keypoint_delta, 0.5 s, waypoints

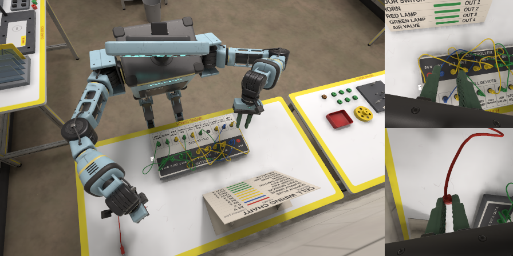R -138 845 89, 13 99 -1, -59 8 80, 12. L 274 774 429, -2 90 -43, -100 0 3, 28. Base. Camera 1056, 6 88 46, 100 -7 0

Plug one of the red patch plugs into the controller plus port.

R509499504484502506496499486 L500500500
